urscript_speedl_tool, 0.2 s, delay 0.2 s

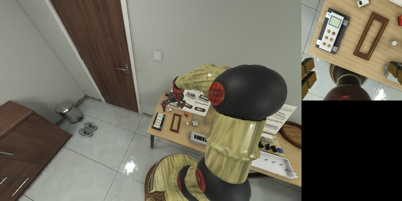R 179 676 466, 0 100 0, 99 0 12, 132. Base. Camera 1742, 0 77 64, 100 0 0

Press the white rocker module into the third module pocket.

speedl(in_tool([-0.002, 0.002, -0.001, 0.00, 0.00, 0.00]), a=5)
rq_move(0)
set_base([0.131, 0.170, 0.00])
